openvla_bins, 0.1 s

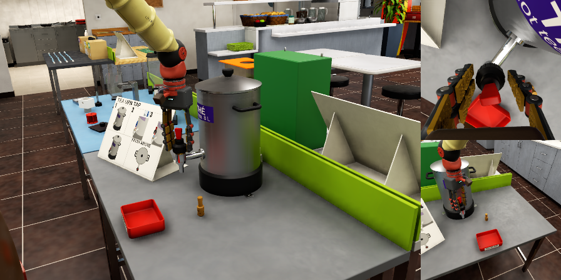R -94 12 1144, 5 93 36, 90 11 -42, 54. Base. Camera 583, -4 -94 -35

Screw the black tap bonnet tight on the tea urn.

128 128 128 126 90 113 104 128 128 128
